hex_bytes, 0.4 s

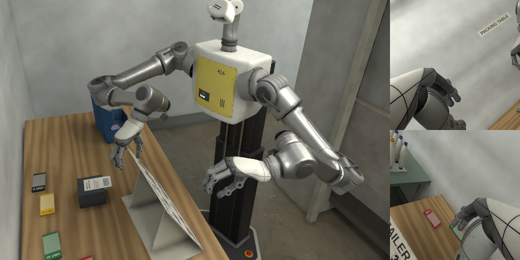R -198 674 933, 0 100 0, -66 1 -75, 65, tips 12 10 134, 26 91 135, 7 92 135, -11 44 71. L 80 568 671, -63 77 -11, 76 64 13, 34, tips 15 -26 134, 25 -76 136, 6 -76 135, -11 -76 131. Base. Camera 1009, 2 50 87, 100 -5 0

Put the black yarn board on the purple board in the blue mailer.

45C8D88637F77F98E85DD800800800800800800800800800800800800800800800800800800AB3800800800800800800800800800800800800800800800
